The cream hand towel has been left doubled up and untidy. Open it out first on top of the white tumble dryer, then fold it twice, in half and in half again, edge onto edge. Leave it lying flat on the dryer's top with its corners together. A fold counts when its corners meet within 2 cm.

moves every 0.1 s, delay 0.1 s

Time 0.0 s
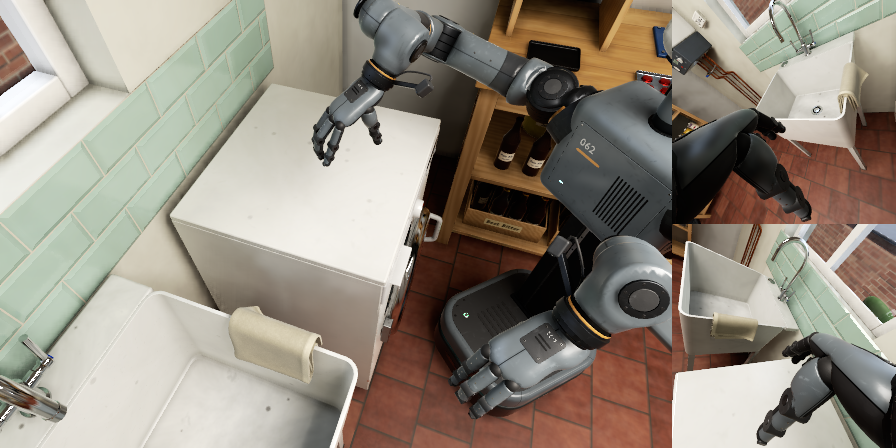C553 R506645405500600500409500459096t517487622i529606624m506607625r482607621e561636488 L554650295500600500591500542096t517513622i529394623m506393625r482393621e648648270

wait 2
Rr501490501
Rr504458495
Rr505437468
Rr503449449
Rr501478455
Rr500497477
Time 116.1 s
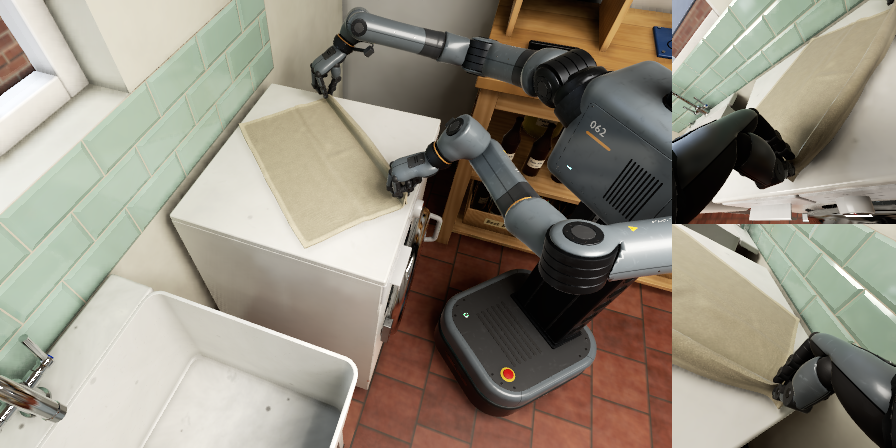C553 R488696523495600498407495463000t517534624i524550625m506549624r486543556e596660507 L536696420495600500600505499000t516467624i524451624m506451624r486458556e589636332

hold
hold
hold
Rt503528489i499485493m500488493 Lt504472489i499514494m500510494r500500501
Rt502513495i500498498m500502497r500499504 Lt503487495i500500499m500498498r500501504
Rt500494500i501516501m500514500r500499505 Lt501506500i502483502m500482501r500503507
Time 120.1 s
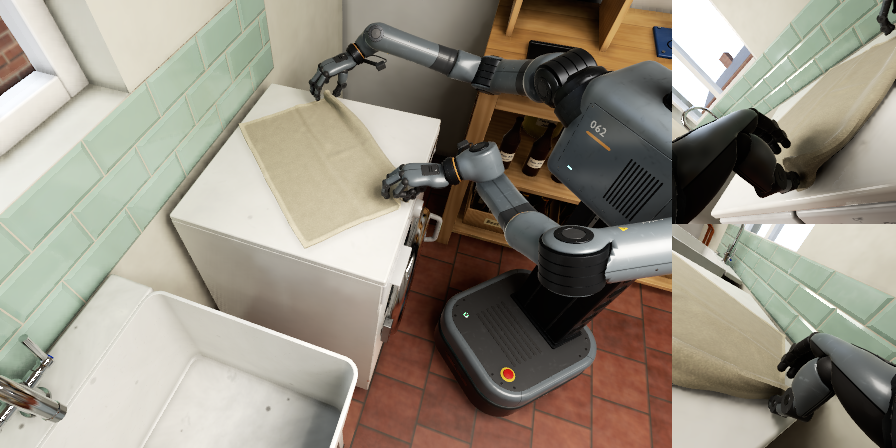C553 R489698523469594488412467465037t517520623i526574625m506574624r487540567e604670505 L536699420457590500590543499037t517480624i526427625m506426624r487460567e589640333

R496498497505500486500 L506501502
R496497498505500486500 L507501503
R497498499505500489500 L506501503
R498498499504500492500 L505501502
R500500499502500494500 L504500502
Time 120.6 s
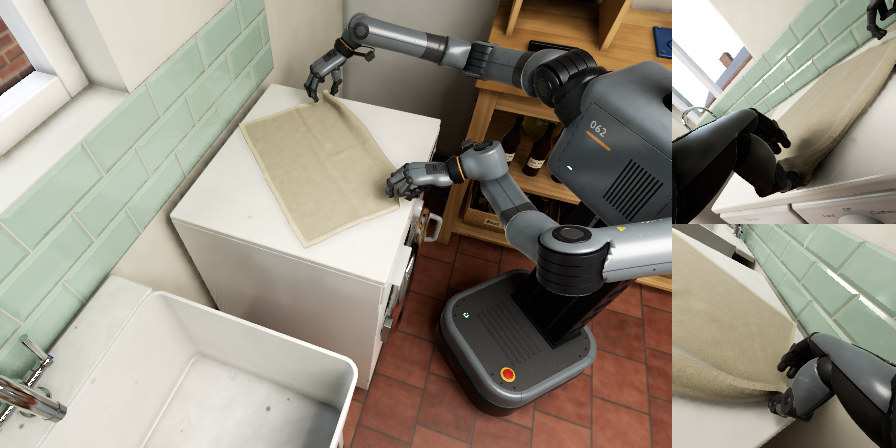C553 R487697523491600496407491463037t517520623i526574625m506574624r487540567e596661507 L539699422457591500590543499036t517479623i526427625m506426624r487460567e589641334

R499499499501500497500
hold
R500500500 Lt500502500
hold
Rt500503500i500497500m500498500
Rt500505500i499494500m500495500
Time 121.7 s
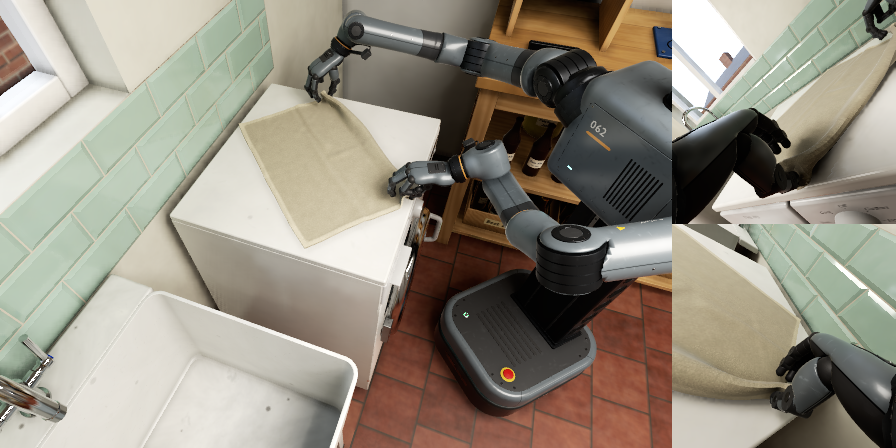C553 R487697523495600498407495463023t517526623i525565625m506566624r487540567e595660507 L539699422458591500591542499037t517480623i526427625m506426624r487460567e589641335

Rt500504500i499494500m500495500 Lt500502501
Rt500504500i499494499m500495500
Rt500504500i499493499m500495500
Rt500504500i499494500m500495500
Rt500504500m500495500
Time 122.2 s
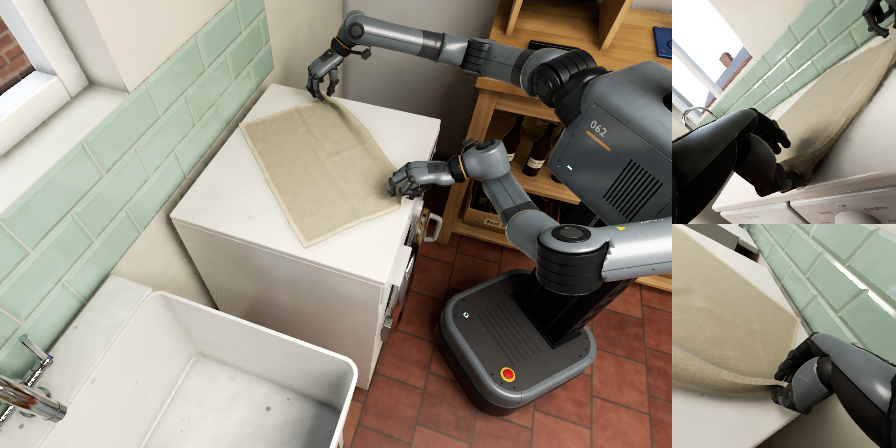C553 R487697523495600498407495463007t517532624i524555625m506558625r487540567e595660507 L539699422458591500591542499037t517480624i526427625m506426624r487460567e589641335

Rt500505500i499494500m500495500 Lt500502500
Rt500506500i499494499m500495500
Rt500507500m500495500
Rt500503499m500494499
Rt501510497i499493498m500496498
Rt502522492i499487495m500491494r500501498
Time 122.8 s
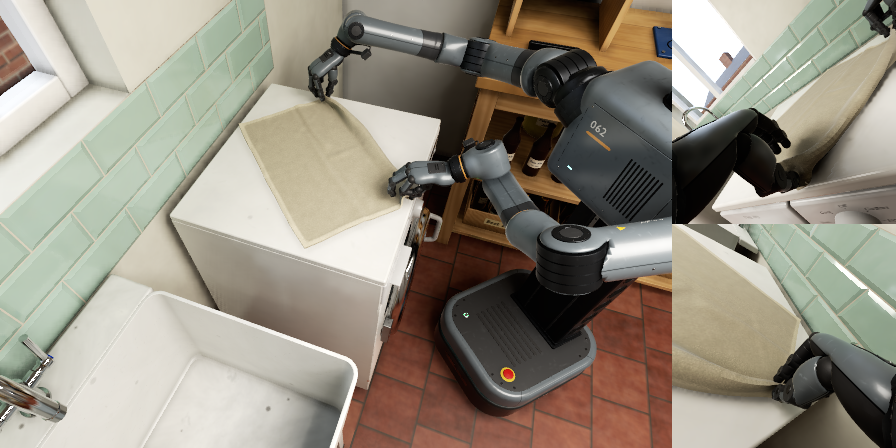C553 R487697523495600498407495463003t516533625i524552625m506552626r487540567e595660507 L539699422458591500591542499037t517480624i526427625m506426624r487460567e589641335

Rt504533487i499483493m500487492r500500497
Rt504536485i498482492m500485492r500500497
Rm500486492r500500497
Rr500500497
Rr500500497
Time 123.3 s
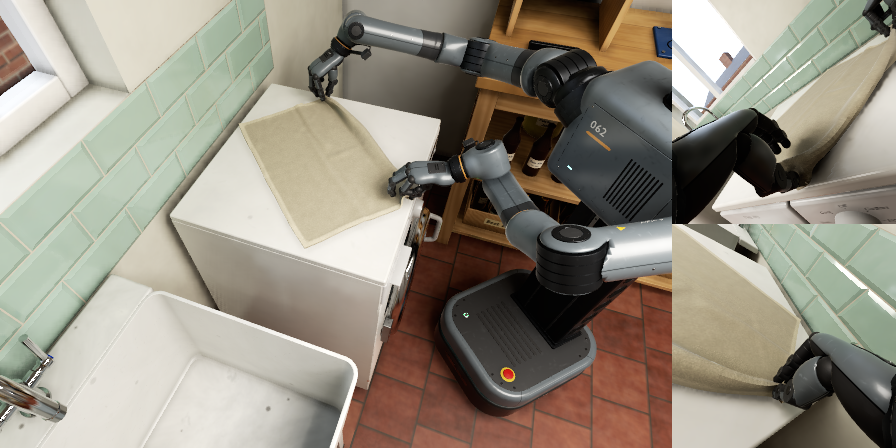C553 R487697523495600498407495463000t516535625i524552625m506551625r487540563e595660507 L539699422458591500591542499037t517480624i526427625m506426624r487460567e589641335

Rr500500497 Lt500503500
hold
Rr500501497
R501497500501500498500
R501493500502500495500 Lt500502500
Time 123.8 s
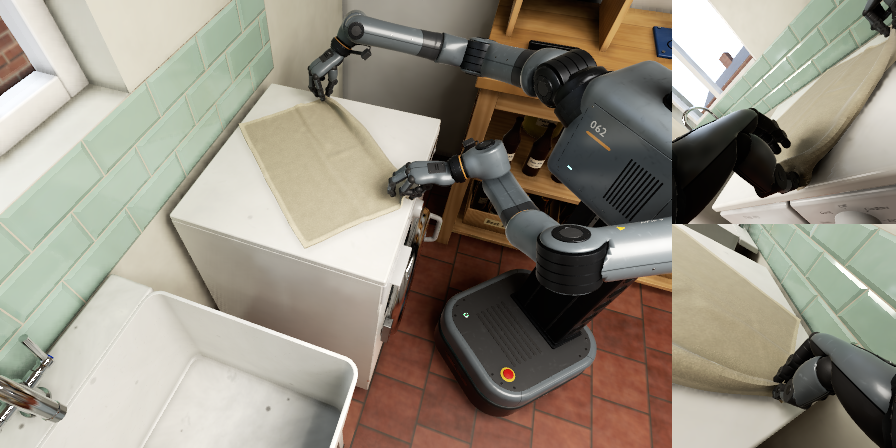C553 R487697523495600498407495463000t516535625i524552625m506551625r487541559e595660507 L539699422458591500591542499037t517480624i526427625m506426624r487460567e589641335

R500489501504500491500r500501499
R501486501505499488500
R502483502506499486500r500501499
R502482502507500484500
R504485503507500483500
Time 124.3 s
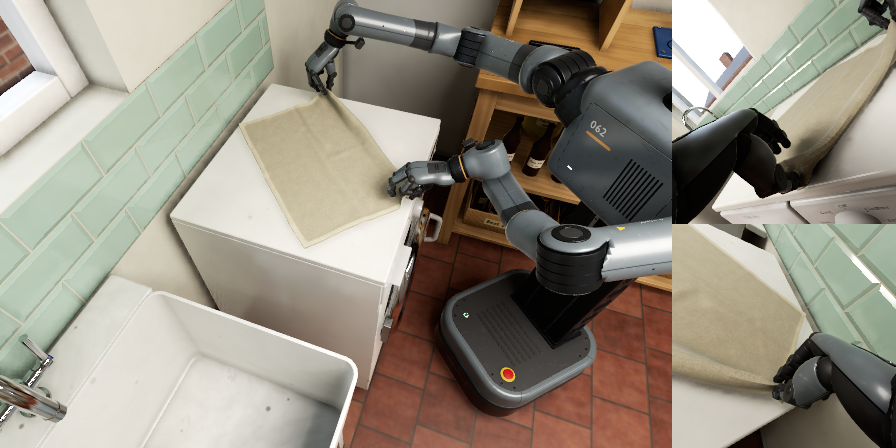C553 R489691523513599505408514463000t516535625i524552625m506551625r486542557e588651507 L539699422458591500591542499037t517480623i526427625m506426624r487460567e589641335

R506491505507500484500
R507495506506500485500
R507497505505500487500 Lt499501500
R505498503504500490500
R503499502503500493500
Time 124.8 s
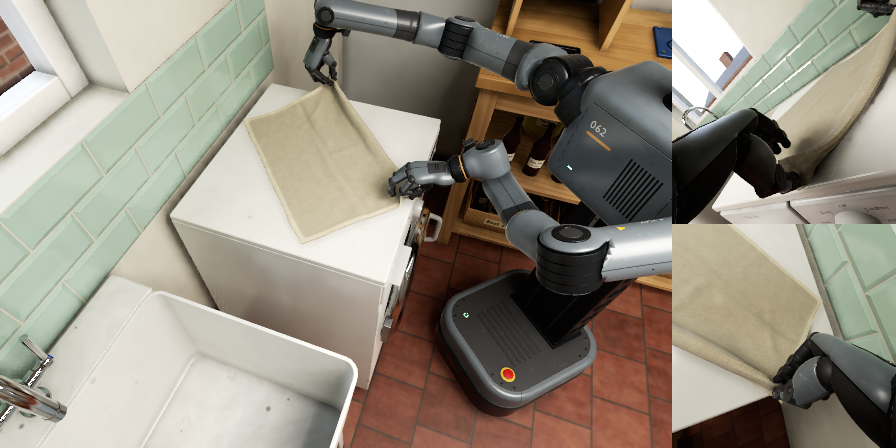C553 R493686527541590516416544467000t516534625i524551625m506551624r486543556e576643501 L539699422458591500591542499037t517480623i526427625m506426624r487460567e589641335

R502499501
hold
hold
hold
hold
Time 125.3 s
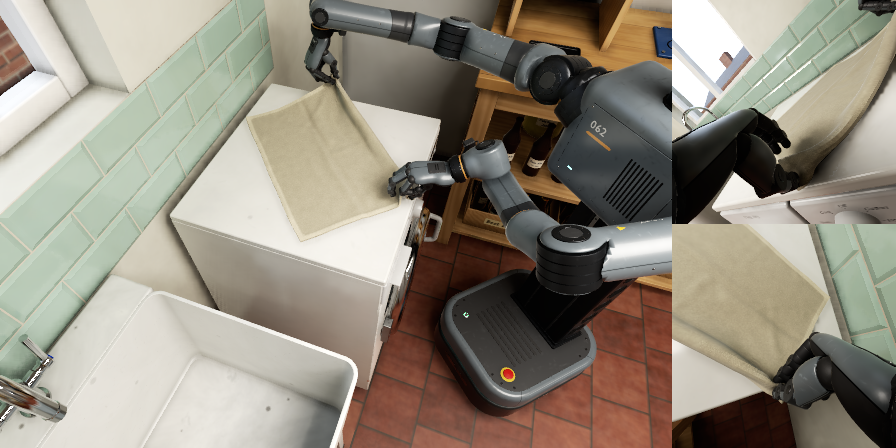C553 R494686527547587518419550468000t516534625i524551625m506550624r486543556e573642499 L539699422458591500591542499037t517480623i526427625m506426624r487460567e589641335

R500501500 L501501500
R500504500 L503500500500500502500
R500507500 L506500501500500505500
R500512500 L510500502500500508500
R499515500 L513501503500500510500
R499517500 L513501503500500512500
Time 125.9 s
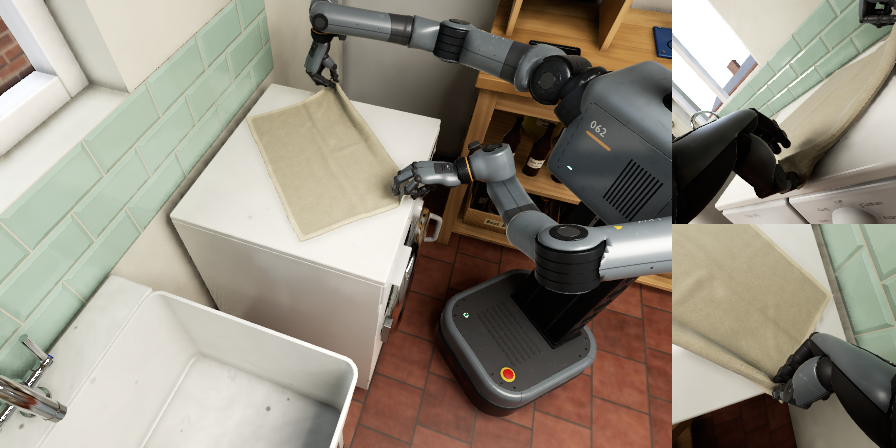C553 R494690527547587518419550468000t516534625i524551625m506550624r486543556e573643499 L542699423450586500586550499037t516480623i526427625m506426624r487460567e589642336

R499516500 L512501503500500512500t501502501
R500513500 L510500502500500509500e502511506
R500508500 L507500502500500506500t501499500e503513502
R500505499 L504500500
hold
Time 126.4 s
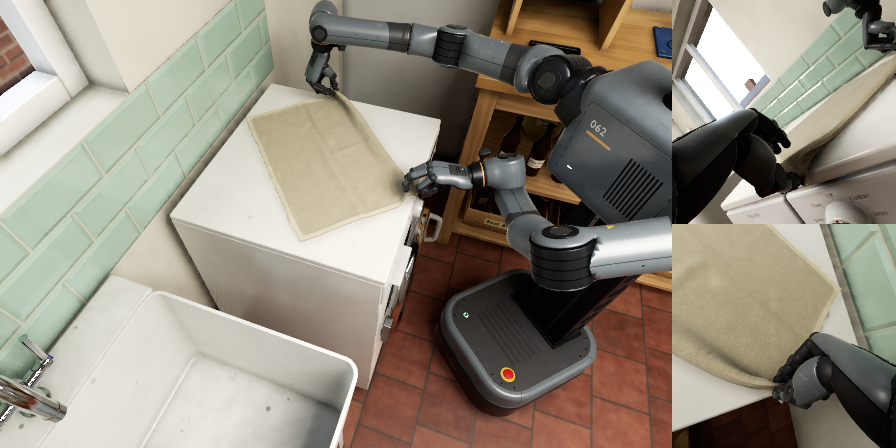C553 R494697528547587518419550468000t516534625i524551625m506550624r486543556e572647498 L547699424436577501577564499037t517480624i526427625m506426624r487460567e590647339

R500500500
L500500500
hold
L500499500500500501500
R502500501 L503499501500500499500
R506500503 L508499503500500497500e502508498
R510500504 L510497504500500494500
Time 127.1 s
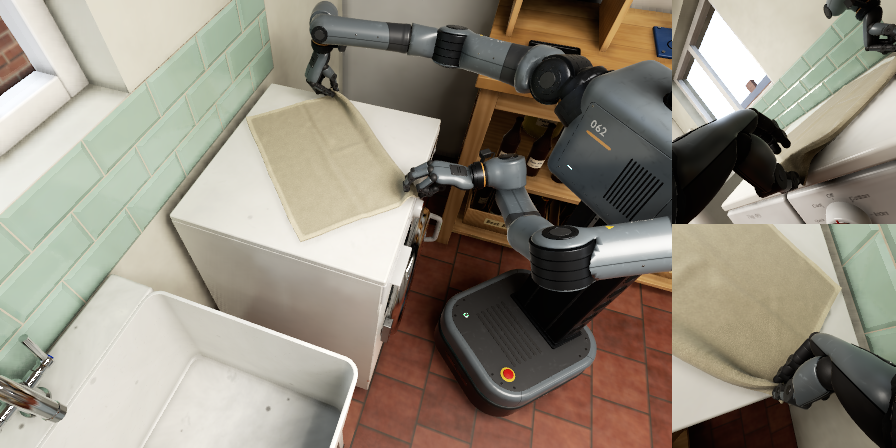C553 R494697528547587518419550468000t516534625i524551625m506550624r486543556e574647499 L548699424437578501578563499037t517480624i526427625m506426624r487460567e590649339

R511499505500500501500e513496512 L509495505500500492500
R509498505499500502500e515493511 L505491506500500490500
R508497504498500503500e516496510 L501486507500500488500
R506497503498500504500 L498485506500500489500
R505498502499500503500 L498488505500500492500
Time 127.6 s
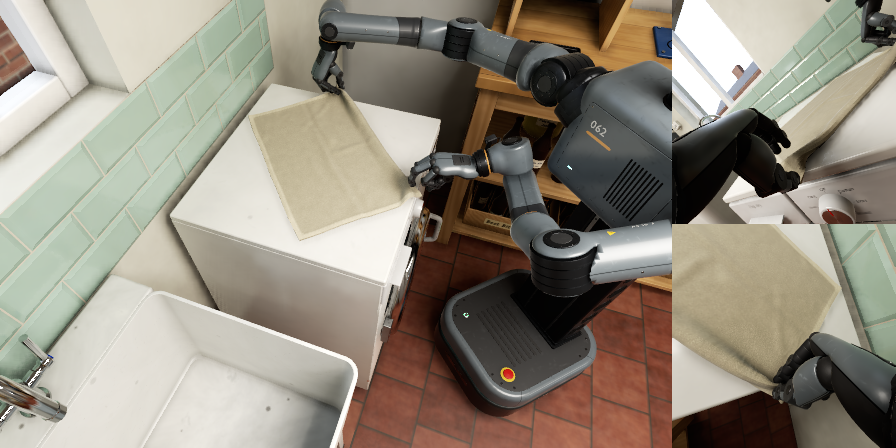C553 R498697530544588517418547468000t516534625i524551625m506550624r486543556e580645504 L551696427450587500587550499037t517480624i526427625m506426624r487460567e590649338

R503498500 L499493503500500495500
hold
hold
L500500500500500500500
L500500500
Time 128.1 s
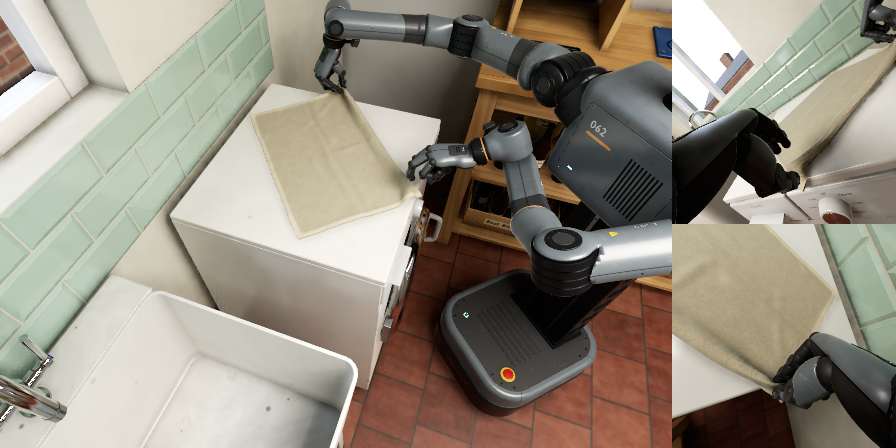C553 R500696530541590516417544467000t516534625i524551625m506551624r486543556e583645506 L551692429458591500591542499037t517480624i526427625m506426624r487460567e590648338

Rt504531486i499485493m500489493r500500501
Rt502515494i500501500m500501498r500499505
Rt501495499i501513501m500514500r500497507
Rt500487499i501514499m500518500r500499506
Rt500484500i502517498m500519501r500500506
Rt500490500i501511499m500510501r500500504
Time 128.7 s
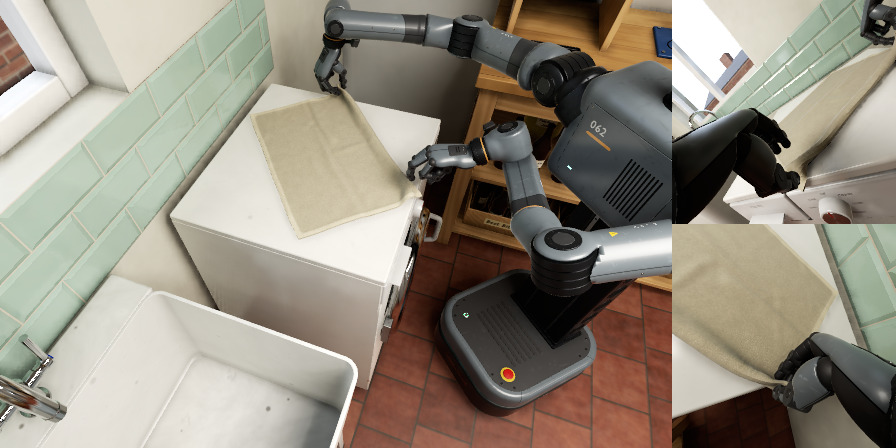C553 R500696530541590516417545467014t517531623i525561626m506562624r487540563e583645506 L551692429458591500591542499037t517480624i526427625m506426624r487460567e590648338

Rt500497500i501506500m500503500
Ri500501500m500499500
Rt500501500
hold
hold
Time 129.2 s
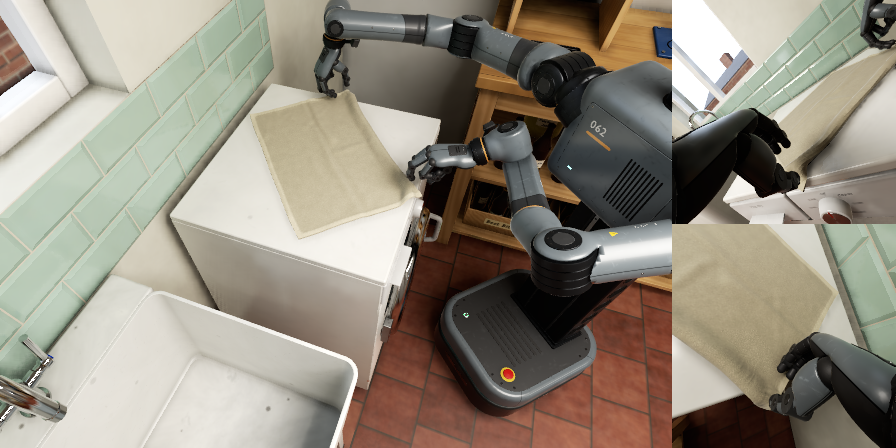C553 R500696530541590516417545467033t517522623i526571624m506571625r487540567e583645506 L551692429458591500591542499037t517480624i526427625m506426624r487460567e590648338

R501497501498500503500t500494500i501506500m500506500
R503495502497499506500t500492500i501508500m500508500
R505491503496498509500
R506487503494498512500
R507485504493497514500
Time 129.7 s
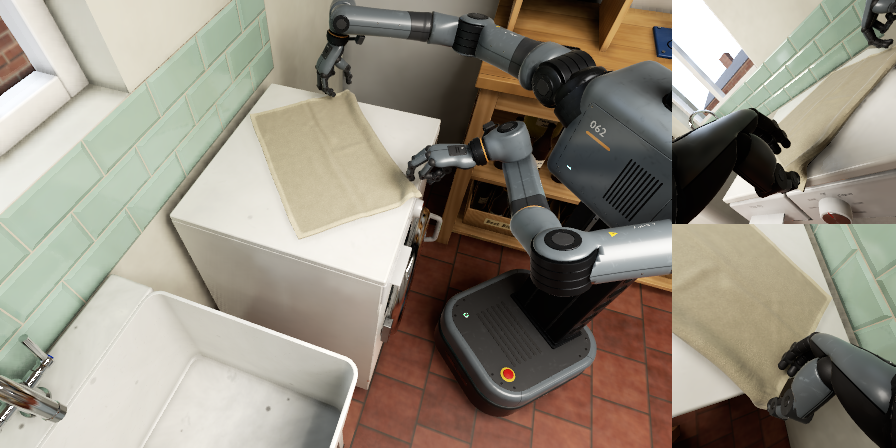C553 R500694531534593513414536464046t517516623i526578624m506578625r487540567e588644508 L551692429458591500591542499037t517480624i526427625m506426624r487460567e590648338

R508485504493497516500
R509487505493497517500
R510489505492497516500
R509493505492498516500
R508498505492498516500
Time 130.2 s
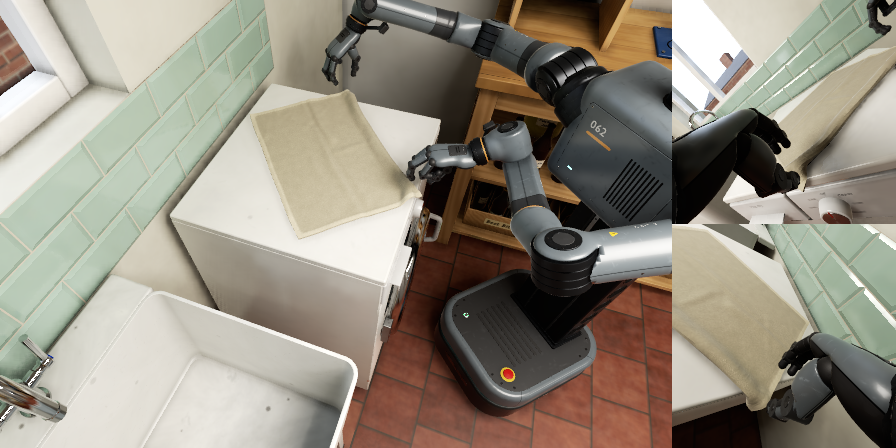C553 R504687532504600502410504456048t517515623i527579624m506579625r487540567e603652512 L551692429458591500591542499037t517480624i526427625m506426624r487460567e590648338

R508501504491498516500
R508502504491499516500
R508503504491499516500
R508505503491498515500e511520492
R508506503491498516500
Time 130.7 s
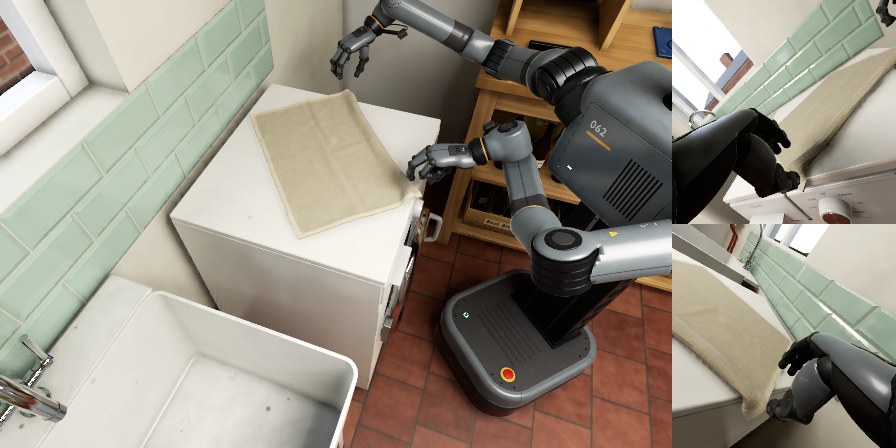C553 R507687535474595486416470456048t517515623i527579624m506579625r487540567e613665509 L551692429458591500591542499037t517480624i526427625m506426624r487460567e590648338

R508506504491499516500
R508506504491499516500
R507506504491498515500
R507506503492498514500
R506505503493499513500
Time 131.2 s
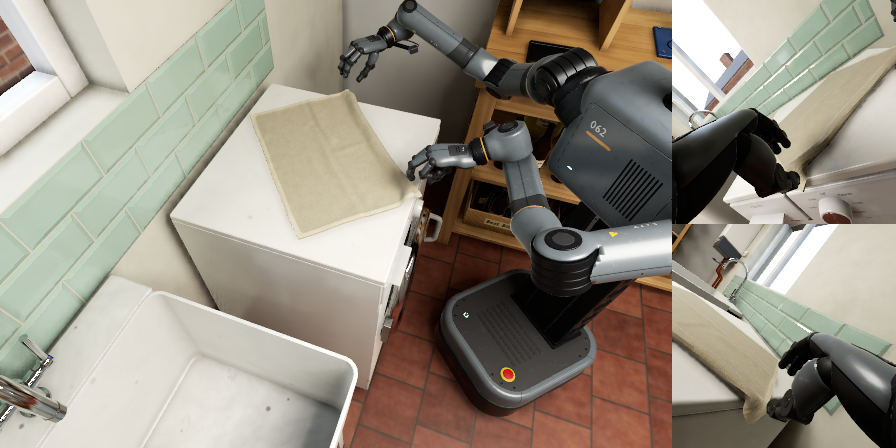C553 R511690537446578468433437461048t517515623i527579624m506579625r487540567e615677503 L551692429458591500591542499037t517480624i526427625m506426624r487460567e590648338

R505504502494499510500
R503503501496499506500
R501501500498500503500
hold
hold
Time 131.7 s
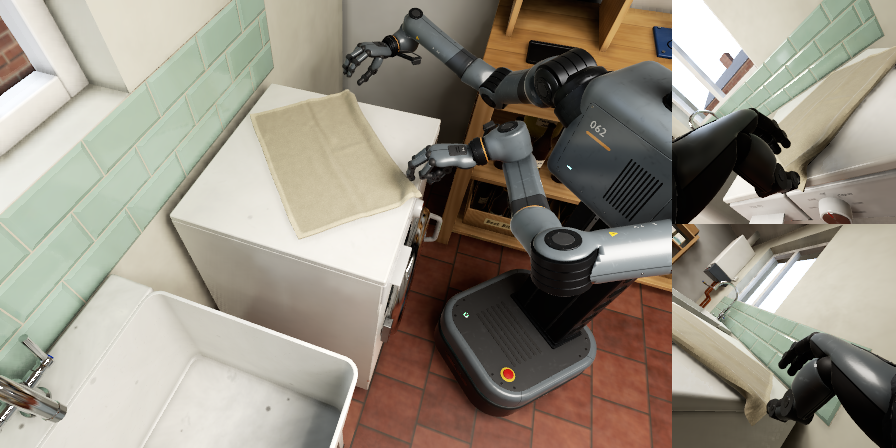C553 R512691537436567462442426466048t517515623i527579624m506579625r487540567e613680500 L551692429458591500591542499037t517480624i526427625m506426624r487460567e590648338

R501500500
hold
hold
R500508500499500502500t500497500i500502500m500502500
R500517500497500504500
R500526500496500507500m500502500
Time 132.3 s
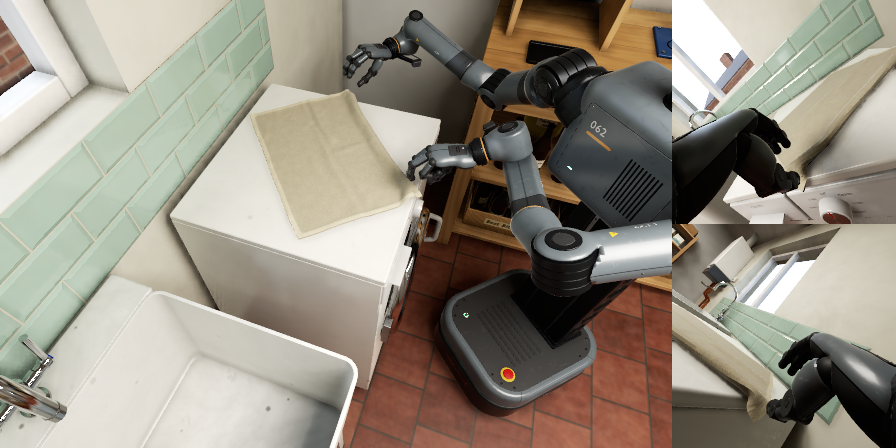C553 R512693537435565461444424467050t517513623i527580624m506580625r487540567e613681500 L551692429458591500591542499037t517480624i526427625m506426624r487460567e590648338

R500531499495500509500
R497529496495500508500
R493521494497500505500
R488510492499500503500
R484503490
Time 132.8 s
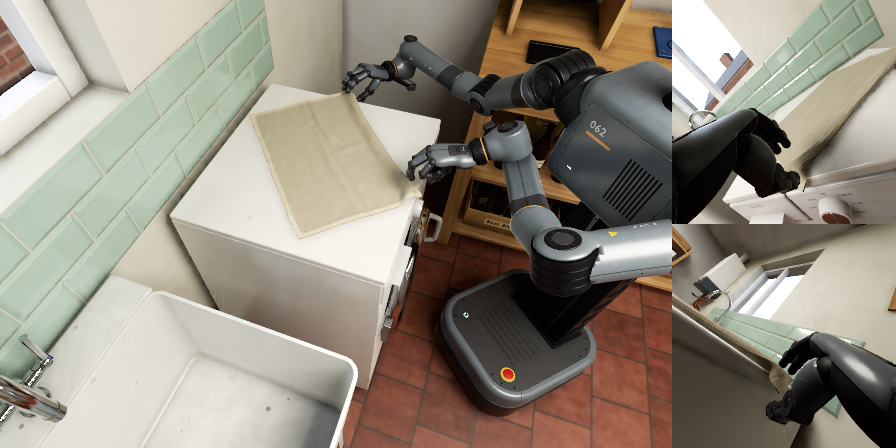C553 R509707535427553457454415473053t517512623i527581624m506581625r487540567e604683496 L551692429458591500591542499037t517480624i526427625m506426624r487460567e590648338

R485498490
R488496492
R495492497
R502489500
R507489502
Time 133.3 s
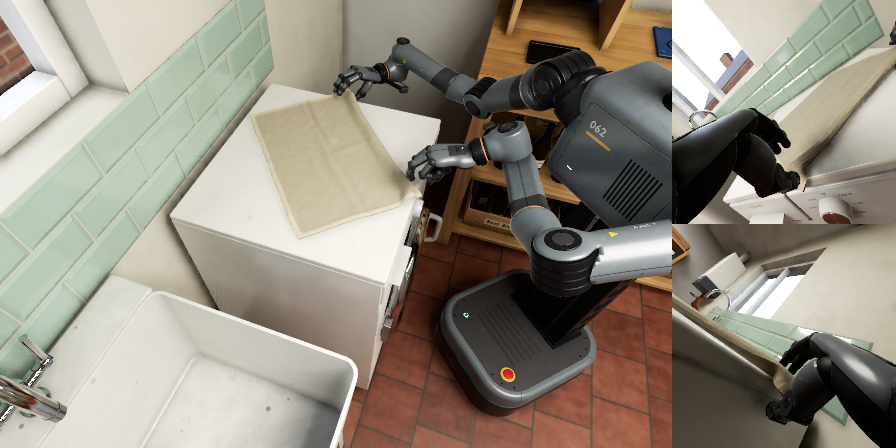C553 R504705532427553457454415473053t517512623i527581624m506581625r487540567e602683495 L551692429458591500591542499037t517480624i526427625m506426624r487460567e590648338

R508490503e510499504
R508490503
R507491503
R504495501
hold
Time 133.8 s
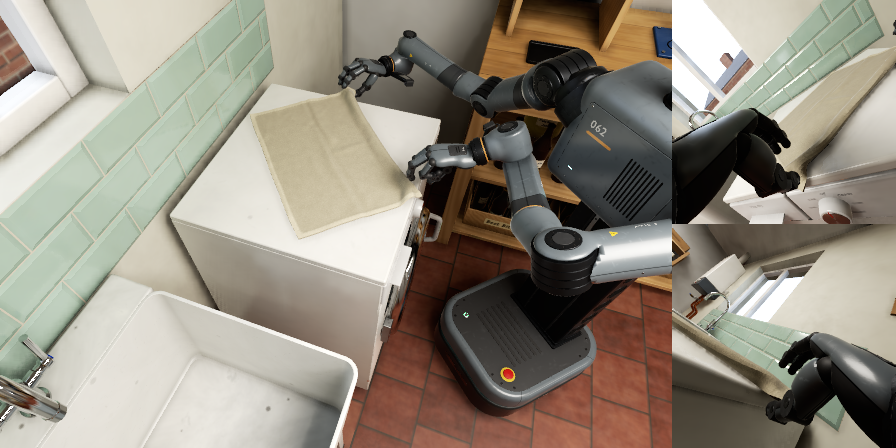C553 R508699533427553457454415473053t517512623i527581624m506581625r487540567e607684496 L551692429458591500591542499037t517480624i526427625m506426624r487460567e590648338

R500499500
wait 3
R501501500t500506500i500495500m500495500
hold
R502501500i500495500m500495500
R502501500t500504500i500496500m500495500
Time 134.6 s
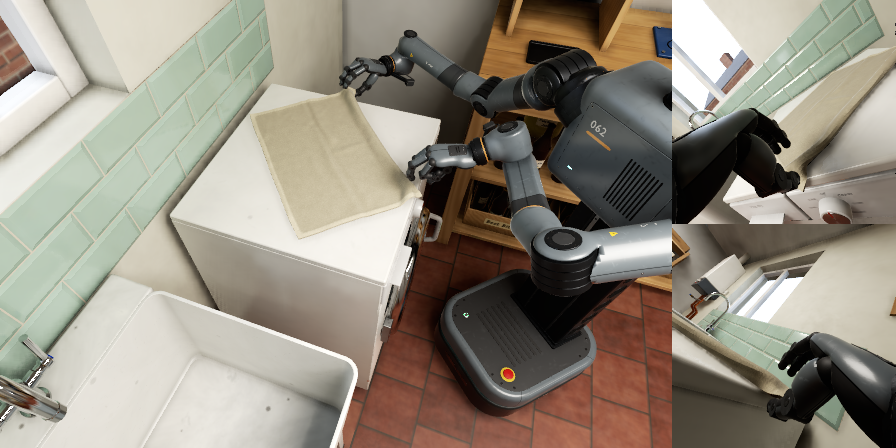C553 R508700533427553457454415473044t517517623i526577624m506577625r487540567e607684496 L551692429458591500591542499037t517480624i526427625m506426624r487460567e590648338

R502501500t500504500i500496500m500495500
R502501500i500496500m500495500
R502501500t500504500i500496500m500495500
Rt500504500i500496500m500495500
R501501500t500504500i500496500m500495500
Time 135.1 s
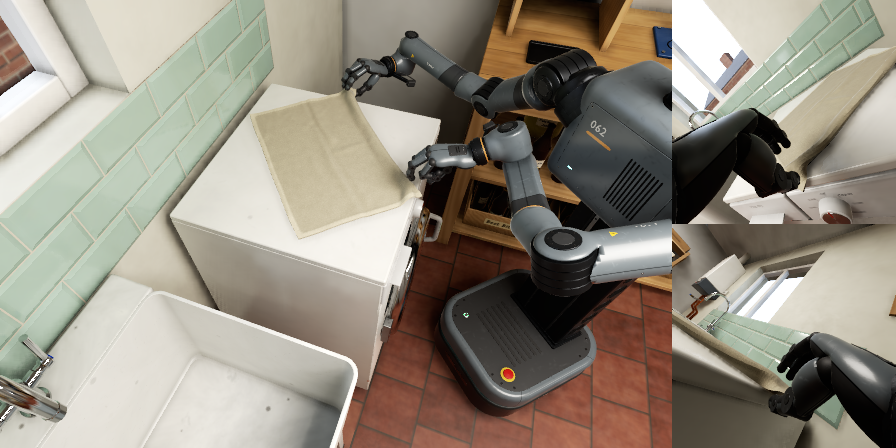C553 R509700534427553457454415473032t517522624i526571624m506570625r487540567e608684495 L551692429458591500591542499037t517480624i526427625m506426624r487460567e590648338

R502501500t500504500i500496500m500495500
R502501500t500504500i500496500m500495500
R502501500t500504500i500496500m500495500
R502501500t500504500i500496500m500495500
Rt500504500i500496500m500495500
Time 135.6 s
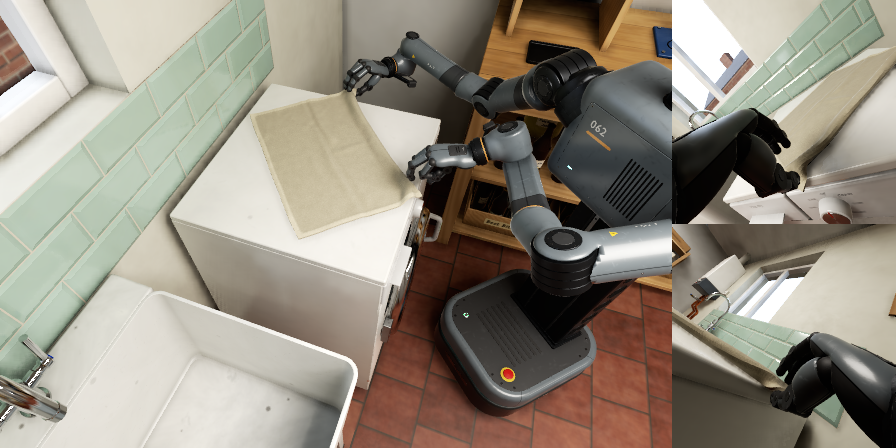C553 R510701534427553457454415473019t517527624i525565624m506562625r487540567e608684495 L551692429458591500591542499037t517480624i526427625m506426624r487460567e590648338

R501501500t500505500i500496500m500495500
R502501500t500505500i500496500m500495500
R502501500t500505500i500496500m500494500
R502501499t500505500i500496500m500494500
Rt500505500i500495500m500494500
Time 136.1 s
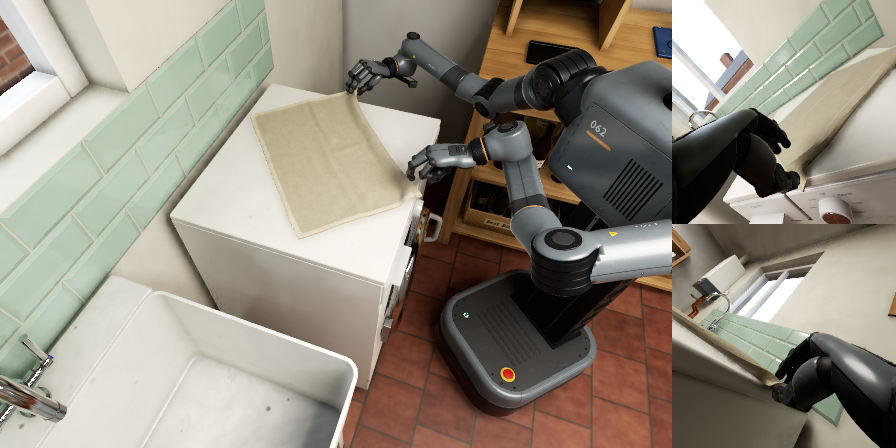C553 R511702534427553457454415473005t517534624i525559625m506554625r487540567e609685495 L551692429458591500591542499037t517480624i526427625m506426624r487460567e590648338

Rt500505500i500495500m500494500
Rt500506500i500495500
Rt500507500i499494500
Rt500503499i499493499m500497498
Rt501511497i500495498m500494497
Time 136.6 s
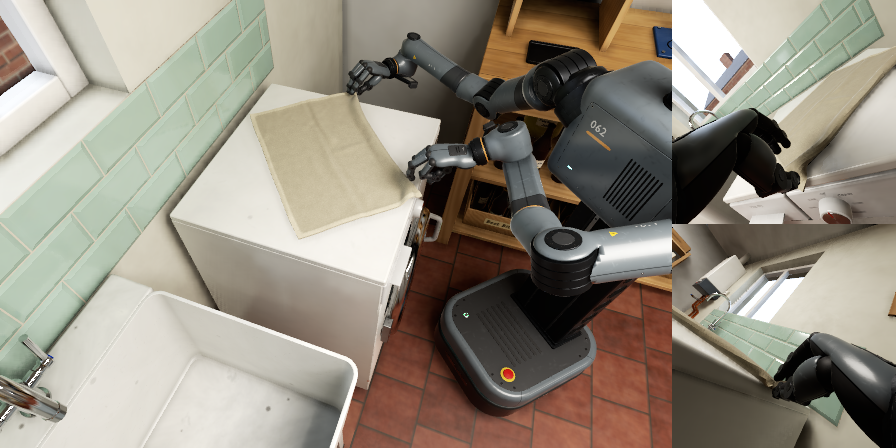C553 R511702534427553457454415473000t517536625i524554626m506551627r487540567e609685495 L551692429458591500591542499037t517480624i526427625m506426624r487460567e590648338

Rt502523492i499490496m500489494r500500498
Rt504534486i499485493m500485490r500500497
R500499500t505538483i499484492m500484489
R499497500500500499500r500500497 L494499498500502500500
R498493499501500498500r500500497 L486497497500504500500
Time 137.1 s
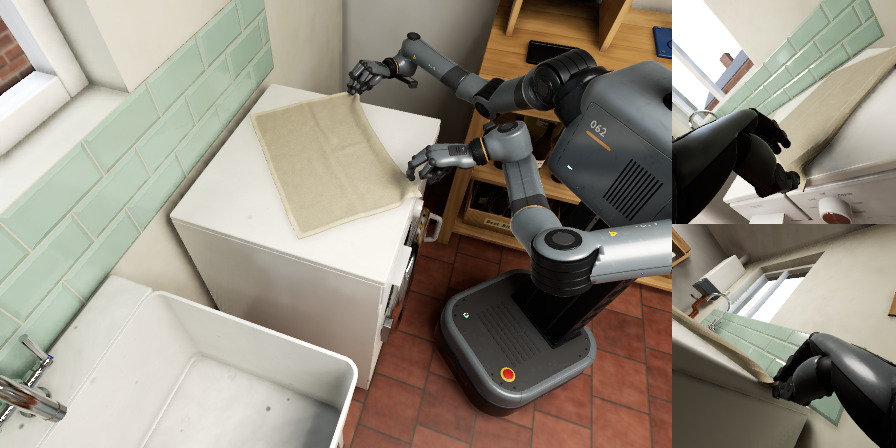C553 R511701534427553457454415473000t517536625i524551625m506548625r487540563e609685495 L550692429458591501591542498037t517480624i526427625m506426624r487460567e590648337

R497489498502500497500r500500497 L479495495500506500500
R497487499502501496500r500500497 L474494494500507500500
R497486499503501496500 L471494494500508500500e499487486
R496486498503501496500r500501497 L471495495500509500500
R495486498503501496500 L477500495500508500500
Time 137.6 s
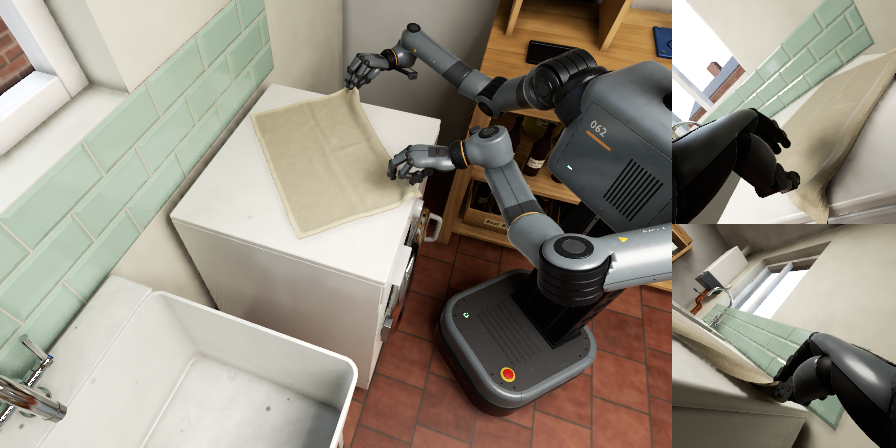C553 R509695533430559460449420470000t517536625i524551625m506548625r487540559e611684496 L538690427458591505590542487037t517480624i526427625m506426624r487460567e590644332

R496487498502501496500 L483508495501506500500
R496487498502501496500r500501499 L487513496501506500500
R496488498502501496500 L488515496500506500500
R497491499502501498500r500501499 L492515497500504500500
R498495499501501499500m500485491 L496513498
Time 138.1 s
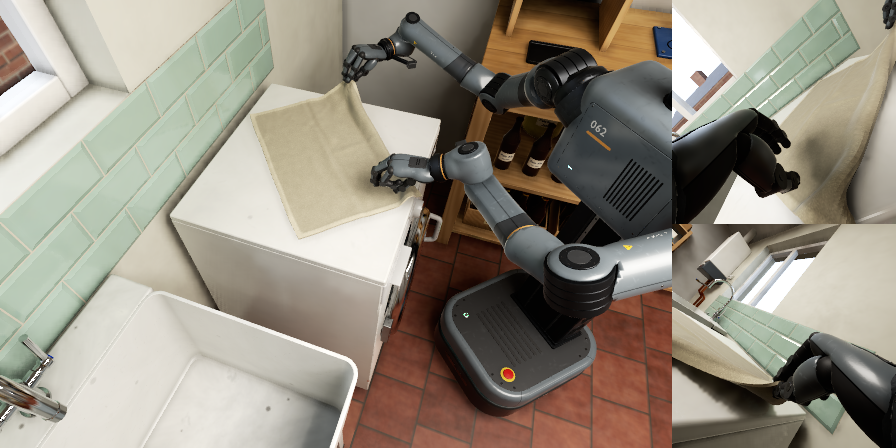C553 R507689532434566464442425468000t517536625i524551625m506548625r487542557e614682498 L529696424460591510588542476037t517480624i526427625m506426624r487460567e591645327

R500497498 L500511498e501503499
R502497496 L502509496
R503498493 L504505492
R505499489 L506502488
R506500488 L507501486t499501500
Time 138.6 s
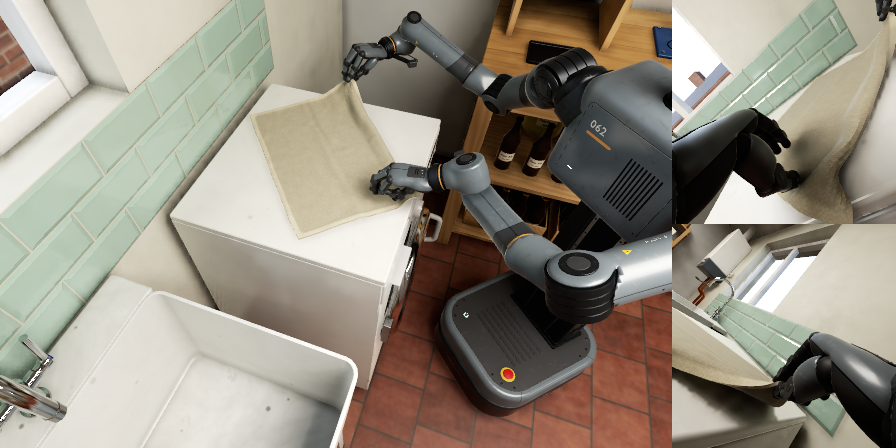C553 R508688529435567465441426468000t516536625i524551625m506548625r486543556e617684497 L530700421460591511588542476035t518478623i526427625m506426624r487460567e592646324

R505499489 L506501487t499502500
R503499493 L504501492
Lt499503500
hold
Lt498504501
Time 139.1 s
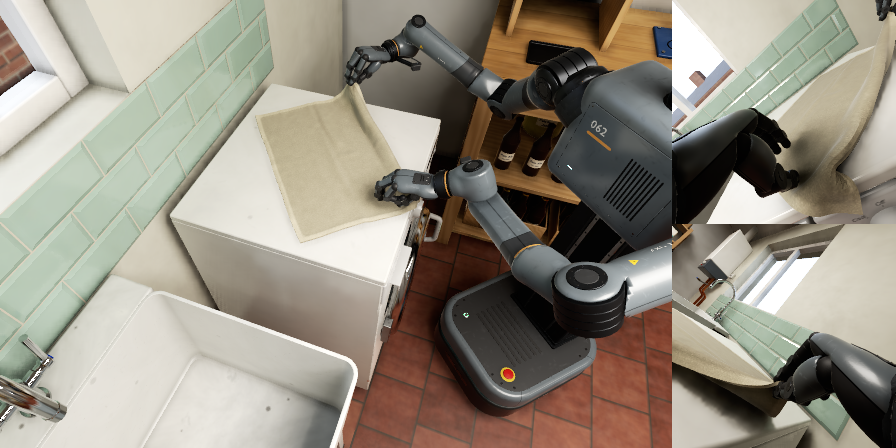C553 R510688526435567465441426468000t516536625i524551625m506548625r486543556e619686496 L532700418460591511588542476035t517478623i526427625m506426624r487460567e593646320

hold
R499496499501500498500 Lt499504501
R497492498502500496500e504492508 Lt499505501
R496487497504501493500
R495482495505501490500
